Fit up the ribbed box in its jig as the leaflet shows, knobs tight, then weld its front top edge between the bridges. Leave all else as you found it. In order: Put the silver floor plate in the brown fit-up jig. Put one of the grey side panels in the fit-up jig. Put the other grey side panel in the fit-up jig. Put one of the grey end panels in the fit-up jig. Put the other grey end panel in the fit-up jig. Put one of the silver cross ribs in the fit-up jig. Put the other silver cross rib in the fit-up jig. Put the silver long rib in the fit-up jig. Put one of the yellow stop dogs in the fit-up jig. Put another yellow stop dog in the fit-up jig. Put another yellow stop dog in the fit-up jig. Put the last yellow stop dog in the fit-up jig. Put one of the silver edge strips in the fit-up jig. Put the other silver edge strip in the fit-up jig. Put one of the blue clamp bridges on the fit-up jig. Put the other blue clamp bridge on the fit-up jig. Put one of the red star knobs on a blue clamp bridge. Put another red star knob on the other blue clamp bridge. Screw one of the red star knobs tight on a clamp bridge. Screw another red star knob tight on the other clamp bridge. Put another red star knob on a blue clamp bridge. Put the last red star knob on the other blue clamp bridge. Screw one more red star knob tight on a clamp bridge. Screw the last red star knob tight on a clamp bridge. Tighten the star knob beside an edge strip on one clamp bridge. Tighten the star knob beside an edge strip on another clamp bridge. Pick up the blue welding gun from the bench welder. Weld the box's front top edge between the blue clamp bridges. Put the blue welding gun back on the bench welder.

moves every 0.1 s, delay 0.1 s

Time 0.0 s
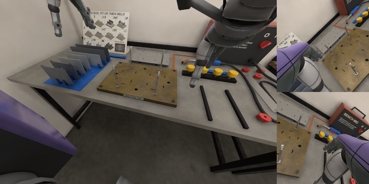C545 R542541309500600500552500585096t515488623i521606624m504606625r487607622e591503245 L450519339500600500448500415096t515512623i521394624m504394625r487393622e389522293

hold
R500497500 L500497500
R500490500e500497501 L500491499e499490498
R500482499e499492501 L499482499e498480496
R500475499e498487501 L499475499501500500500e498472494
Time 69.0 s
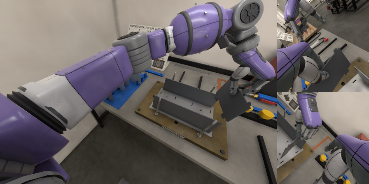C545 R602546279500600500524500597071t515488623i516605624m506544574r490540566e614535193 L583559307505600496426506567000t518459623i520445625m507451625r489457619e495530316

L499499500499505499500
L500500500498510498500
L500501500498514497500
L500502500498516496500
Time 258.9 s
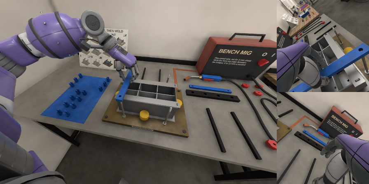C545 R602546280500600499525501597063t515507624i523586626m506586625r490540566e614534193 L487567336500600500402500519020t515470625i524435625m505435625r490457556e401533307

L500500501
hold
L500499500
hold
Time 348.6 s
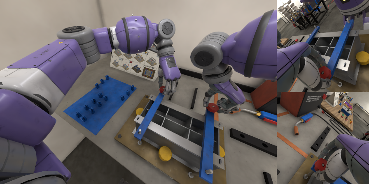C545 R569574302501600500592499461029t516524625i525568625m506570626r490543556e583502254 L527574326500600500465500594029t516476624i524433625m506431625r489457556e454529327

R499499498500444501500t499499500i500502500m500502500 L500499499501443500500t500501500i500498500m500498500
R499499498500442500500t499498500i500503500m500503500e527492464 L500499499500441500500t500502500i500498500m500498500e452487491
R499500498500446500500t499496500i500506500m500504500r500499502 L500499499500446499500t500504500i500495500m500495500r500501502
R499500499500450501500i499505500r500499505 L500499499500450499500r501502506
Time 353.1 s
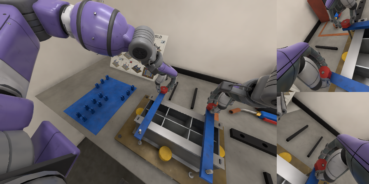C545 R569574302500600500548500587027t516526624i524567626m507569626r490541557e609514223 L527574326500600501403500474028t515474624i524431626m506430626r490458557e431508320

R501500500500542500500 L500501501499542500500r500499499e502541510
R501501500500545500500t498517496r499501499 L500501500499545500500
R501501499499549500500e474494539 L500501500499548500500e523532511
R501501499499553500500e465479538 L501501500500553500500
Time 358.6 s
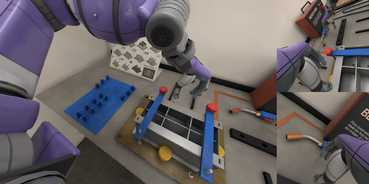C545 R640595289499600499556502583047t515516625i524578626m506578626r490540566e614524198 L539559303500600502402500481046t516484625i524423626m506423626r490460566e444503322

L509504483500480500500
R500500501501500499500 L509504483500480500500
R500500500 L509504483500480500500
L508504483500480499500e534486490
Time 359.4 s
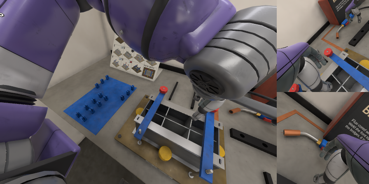C545 R643597288500600499551501586047t515516625i524578626m506578626r490540566e614525198 L546562289500600501428500431046t516484625i524423626m506423626r490460566e470492315

L508503484500481500500e536507491
L507503487500485500500
L505502490500489500500
L502502494
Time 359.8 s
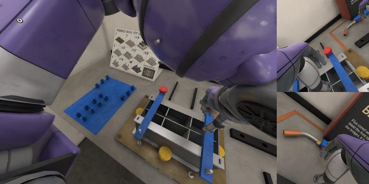C545 R643597288500600499551501586047t515516625i524578626m506578626r490540566e614525198 L549564283500600501448501415046t516484625i524423626m506423626r490460566e484493311

hold
hold
hold
hold
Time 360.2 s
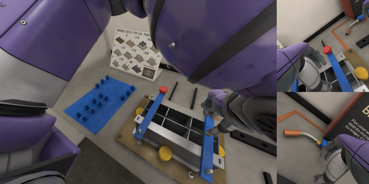C545 R643597288500600499551501586047t515516625i524578626m506578626r490540566e614525198 L550564281499600501452500412046t516484625i524423626m506423626r490460566e487493309

B499498501
B499496502
B498493502
B497491503
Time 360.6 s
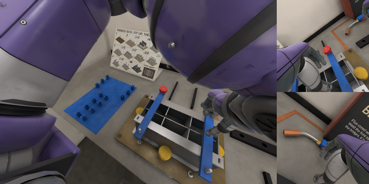C545 R643597288500600499551501586047t515516625i524578626m506578626r490540566e614525198 L550564281499600501452500412046t516484625i524423626m506423626r490460566e487493310

B495488504
B494486505
B494483506
B494481507
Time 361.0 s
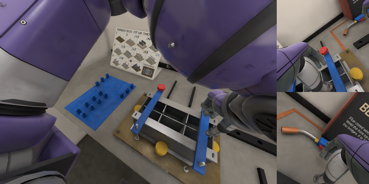C545 R643597288500600499551501586047t515516625i524578626m506578626r490540566e614525199 L550564281499600501452500412046t516484625i524423626m506423626r490460566e486493310

B493479507
B492477508
B491474509
B490472510
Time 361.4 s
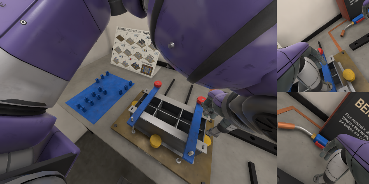C545 R643597288500600499551501586047t515516625i524578626m506578626r490540566e613525199 L550564281499600501452500412046t516484625i524423626m506423626r490460566e486493311

L501500500 B489471510
B489470511
B488467511
B488466512
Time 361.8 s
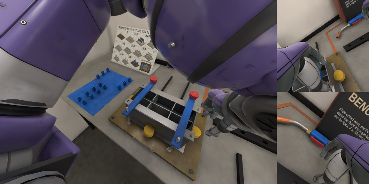C545 R643597288500600499551501586047t515516625i524578626m506578626r490540566e613525199 L550564281499600501452500412046t516484625i524423626m506423626r490460566e486493311

B488464512
B487463513
B486461514
B486460514
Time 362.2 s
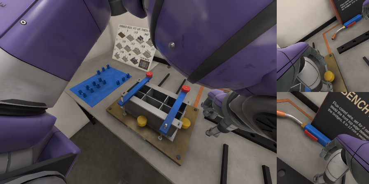C545 R643597288500600499551501586047t515516625i524578626m506578626r490540566e613525199 L550564281499600500452500412046t516484625i524423626m506423626r490460566e486493311

B486460514
B486459514
B486458515
B486458515
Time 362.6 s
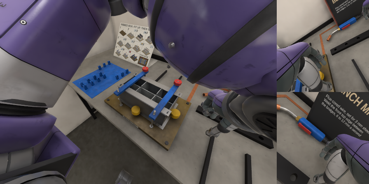C545 R643597288500600499551501586047t515516625i524578626m506578626r490540566e613525199 L550564281499600501452500412046t516484625i524423626m506423626r490460566e486493311

B485457515
B485457515
B485458515
B485457515
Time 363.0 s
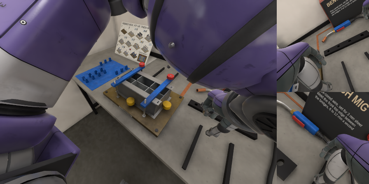C545 R643597288500600499551501586047t515516625i524578626m506578626r490540566e613525199 L550564282499600501452500412046t516484625i524423626m506423626r490460566e486493311

B485457515
B485459514
B485459514
B486460514
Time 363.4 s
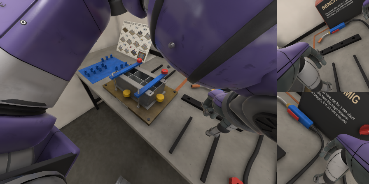C545 R643597288500600499551501586047t515516625i524578626m506578626r490540566e613525199 L550564281499600501452500412046t516484625i524423626m506423626r490460566e486493311

B487461514
B487461514
B487462513
B487464512
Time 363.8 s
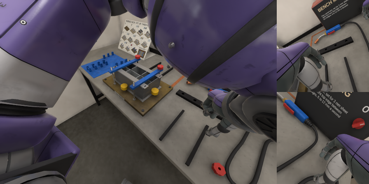C545 R643597288500600499551501586047t515516625i524578626m506578626r490540566e613525199 L550564281499600501452500412046t516484625i524423626m506423626r490460566e486493311

B488466512
B489468511
B489470511
B490472510
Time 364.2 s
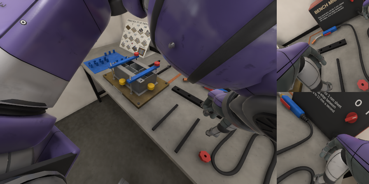C545 R643597288500600499551501586047t515516625i524578626m506578626r490540566e613525199 L550564281499600501452500412046t516484625i524423626m506423626r490460566e486493311

B490473510
B491474509
B492476508
B493479507
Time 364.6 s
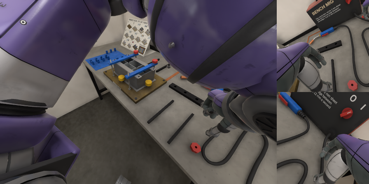C545 R643597288500600499551501586047t515516625i524578626m506578626r490540566e613525199 L550564281499600501452500412046t516484625i524423626m506423626r490460566e486493311

B493482506
B494485506
B495487505
B496489504
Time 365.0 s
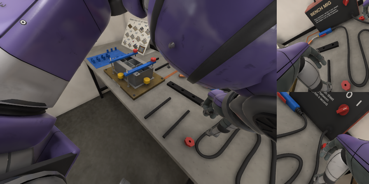C545 R643597288500600500551501586047t515516625i524578626m506578626r490540566e614525199 L550564282499600501452500412046t516484625i524423626m506423626r490460566e486493310

B497491503
B498493502
hold
hold
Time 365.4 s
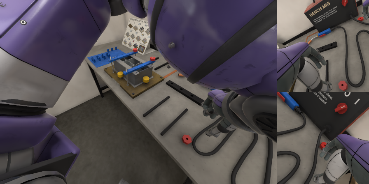C545 R643597288500600499551501586047t515516625i524578626m506578626r490540566e614525198 L550564281499600501452500412046t516484625i524423626m506423626r490460566e486493310

hold
R507494516 L498510506
R514488531 L497521510
R517485541 L498535509
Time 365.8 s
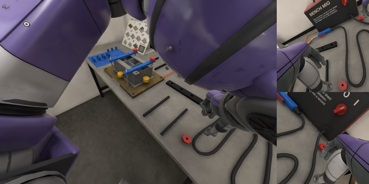C545 R645595292500600500552500586047t515516625i524578626m506578626r490540566e614525200 L550567283499600501452500412046t516484625i524423626m506423626r490460566e487494310

R516489538 L499543504499499499500
R513502528 L500547500e516526503
R508516516501500499500 L500545499e516524501
R504515506 L500536499
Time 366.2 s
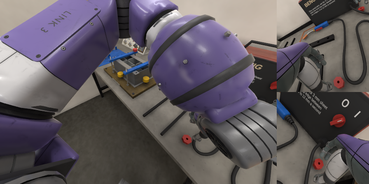C545 R651593305499600499551501586047t515516625i524578626m506578626r490540566e612526217 L549584284500600500453500412046t516484625i524423626m506423626r490460566e490504313

R501506502 L500525500
L500513500
hold
hold
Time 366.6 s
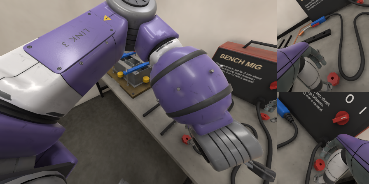C545 R652596307500600500551500586047t515516625i524578626m506578626r490540566e612528219 L549594284500600500453500412046t516484625i524423626m506423626r490460566e494511313

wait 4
L500500499
hold
hold
hold
R506504504 L500505500
R511509508 L500511500
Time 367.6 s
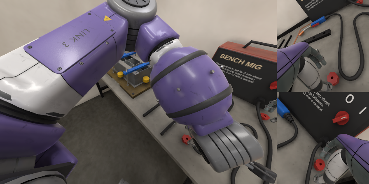C545 R652596307500600500551500586047t515516625i524578626m506578626r490540566e612528219 L549594284500600500453500412046t516484625i524423626m506423626r490460566e494511313

R513515510 L501518500e505518501
R512518509e493515521 L501521500e503526504
R508517505 L500521500e502526504
R503512503 L501517501e500522504
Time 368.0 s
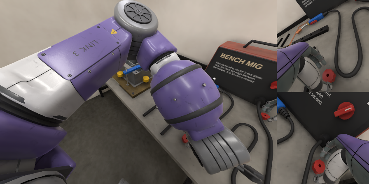C545 R657602310500600500551500586047t515516625i524578626m506578626r490540566e609534226 L549601284500600500453500412046t516484625i524423626m506423626r490460566e496517314

R500512499 L500514500e499522503
R500506500500500500500 L500507500e498517502
R500504500 L500504499
hold
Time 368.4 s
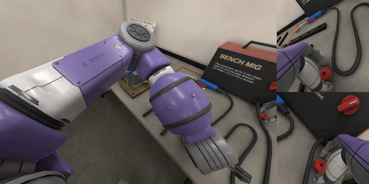C545 R657606311500600500551500586047t515516625i524578626m506578626r490540566e609536228 L550606284500600500453500412046t516484625i524423626m506423626r490460566e495526315

hold
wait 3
Lt499494500i500506500m500506500
hold
Lt500494500i500506500m500506500
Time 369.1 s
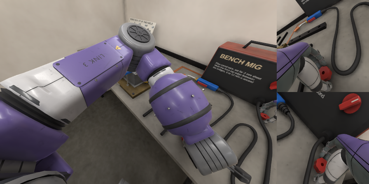C545 R657607311500600500551500586047t515516625i524578626m506578626r490540566e608537229 L550606284500600500453500412041t515481625i524425626m506425626r490460566e495527316

Lt500495500i500507500m500506500
Lt500495500i500507500m500506500
Lt500494499i500507499m500506499
Li499503499m500502499
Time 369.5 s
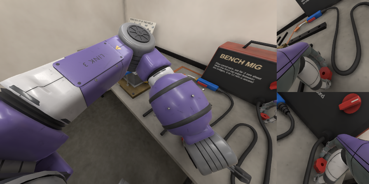C545 R657607311500600500551500586047t515516625i524578626m506578626r490540566e608537229 L550606284500600500453500412030t515477625i524432626m506431626r490460566e495527316

Lt501487497i499504499m500504498r500500497
Lt502481495i498507498m500507497
Lt502481495i498509498m500508497r500500497
Lt502481495i498511497m500510497r500500497
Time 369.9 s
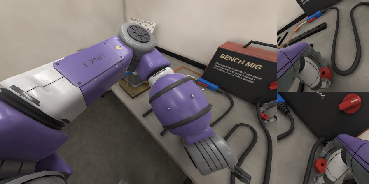C545 R657607311500600500551500586047t515516625i524578626m506578626r490540566e608537229 L550606284500600500453500412028t515475624i524432626m506432626r490460564e495527316

Lr500500497
Lr500500497
Li499510497r500500497
hold
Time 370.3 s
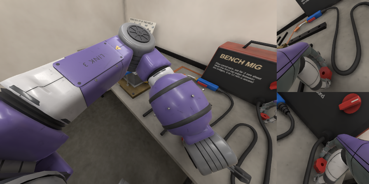C545 R657607311500600500551500586047t515516625i524578626m506578626r490540566e608537229 L550606284500600500453500412028t515475625i524433626m506432626r490460560e495527316

Rt500506500i500494500m500494500 Lr500499497
hold
Rt500506500i500494500m500494500
Rt500505500i500494500m500494500 Lr500499499
